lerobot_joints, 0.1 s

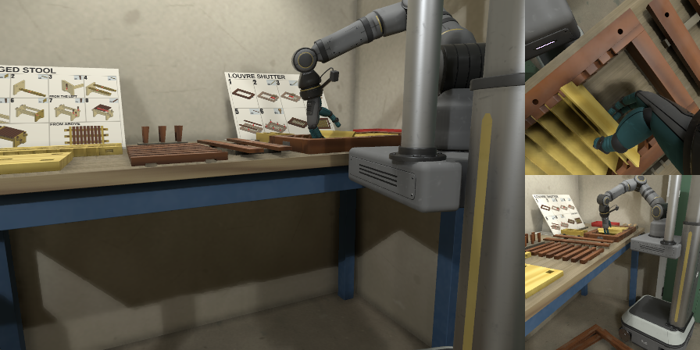R joints 19 47 76 111 -60 81 -25, 359 163 844, 25 -77 -59, -15 57 -81, 43, tips 13 11 105, 18 67 105, 4 67 105. Torso joints 455. Base. Camera -605 500 893, 98 -13 -17, -14 -99 -2
{"j1.pos": 18.6, "j2.pos": 47.2, "j3.pos": 76.2, "j4.pos": 111.0, "j5.pos": -60.5, "j6.pos": 80.5, "j7.pos": -25.4, "grip.pos": 54, "thumb_x.pos": 13.2, "thumb_y.pos": 11.2, "thumb_z.pos": 104.9, "index_x.pos": 18.1, "index_y.pos": 67.3, "index_z.pos": 105.3, "middle_x.pos": 4.0, "middle_y.pos": 67.4, "middle_z.pos": 105.4, "t1.pos": 454.8, "forward.pos": 0.0, "left.pos": 0.0, "turn_left.pos": 0.0}

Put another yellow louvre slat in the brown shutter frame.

{"j1.pos": 17.9, "j2.pos": 48.0, "j3.pos": 77.0, "j4.pos": 110.2, "j5.pos": -60.8, "j6.pos": 81.8, "j7.pos": -24.8, "grip.pos": 54, "thumb_x.pos": 13.3, "thumb_y.pos": 11.5, "thumb_z.pos": 104.9, "index_x.pos": 18.1, "index_y.pos": 67.4, "index_z.pos": 105.3, "middle_x.pos": 4.0, "middle_y.pos": 67.3, "middle_z.pos": 105.3, "t1.pos": 455.0, "forward.pos": 0.0, "left.pos": 0.0, "turn_left.pos": 0.0}
